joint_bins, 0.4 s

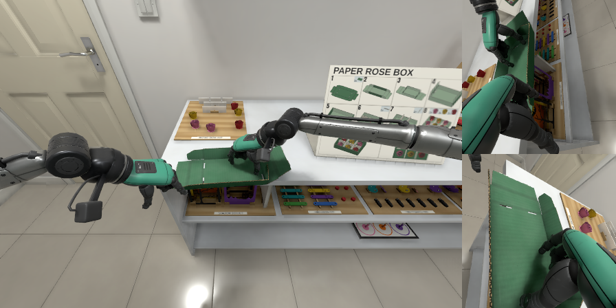R joints 107 39 -103 95 90 -41 -4, 579 -36 796, 5 -1 -100, 51 86 1, 52, tips 15 -1 124, 15 88 126, 6 45 65, -10 41 58, -21 41 52. L joints 85 77 -77 129 86 -51 -14, 446 171 817, 8 6 -99, -45 89 1, 58, tips 15 5 124, 15 -94 127, 6 -43 75, -10 -40 66, -22 -39 59. Torso joints 148. Base. Head 0 27. Camera 201 1 1191, 74 0 -67, 0 -100 0

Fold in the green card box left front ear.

127 128 128 127 128 128 127 132 128 126 128 128 129 128 128 127 131 128 127 132 128 127 130 137 98 124 74 168 112 56 148 128 127 128 128 128 128 128 128 128 128 128 128 128 128 128 129 128 128 128 128 128
